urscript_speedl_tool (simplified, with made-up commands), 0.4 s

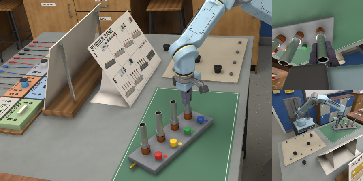R 97 752 1139, 0 100 0, 64 0 77, 20. Base. Camera 860, -6 52 85, 99 11 0

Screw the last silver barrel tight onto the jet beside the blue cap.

speedl(in_tool([0.007, 0.002, 0.000, 0.00, 0.00, 0.72]), a=5)
rq_move(218)
set_base([0.000, 0.000, 0.000])
